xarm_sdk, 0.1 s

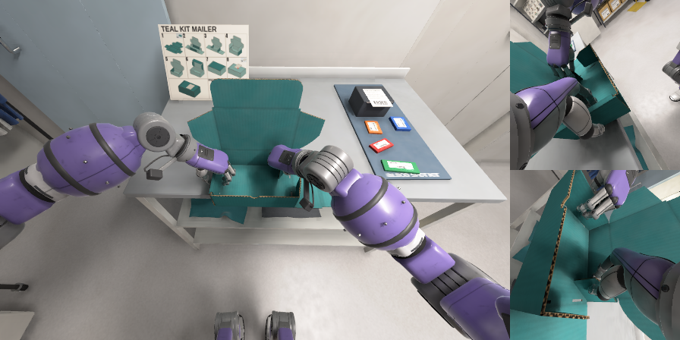R 487 -88 869, 45 -23 -86, 52 86 4, 0, tips 16 41 124, 21 53 125, 5 53 124, -12 52 121. L 440 111 866, 9 5 -99, -6 100 5, 28, tips 15 -24 124, 23 -67 125, 6 -67 125, -10 -41 57. Base. Head 0 54. Camera 148 0 1327, 58 0 -81, 0 -100 0
right.set_servo_cartesian([487.1, -88.2, 868.5, 177.4, 30.4, 147.7])
right.set_gripper_position(0)
right.move_thumb(15.8, 41.2, 123.6)
right.move_index(21.0, 52.9, 124.6)
right.move_middle(5.2, 52.8, 124.3)
right.move_ring(-12.3, 52.1, 120.6)
left.set_servo_cartesian([440.3, 110.9, 866.0, 177.2, 5.4, -176.6])
left.set_gripper_position(249)
left.move_thumb(14.6, -23.8, 123.9)
left.move_index(23.0, -67.0, 124.8)
left.move_middle(5.9, -66.8, 124.7)
left.move_ring(-10.3, -40.9, 56.9)
base.move(0.0, 0.0, 0.0)
head.move(0.0, 54.5)

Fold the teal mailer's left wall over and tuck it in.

right.set_servo_cartesian([488.2, -89.2, 864.3, 177.9, 30.0, 147.7])
right.move_thumb(22.8, 75.4, 104.5)
right.move_index(19.1, 30.2, 112.3)
right.move_middle(5.0, 44.0, 120.0)
right.move_ring(-11.6, 46.5, 117.5)
left.set_servo_cartesian([439.3, 113.6, 859.1, 177.0, 3.9, -176.7])
left.set_gripper_position(251)
left.move_thumb(14.7, -23.8, 123.8)
left.move_index(23.0, -67.2, 124.8)
left.move_middle(5.8, -68.3, 125.2)
left.move_ring(-9.8, -40.3, 67.7)
base.move(-0.1, -0.1, 0.0)
head.move(0.2, 54.4)
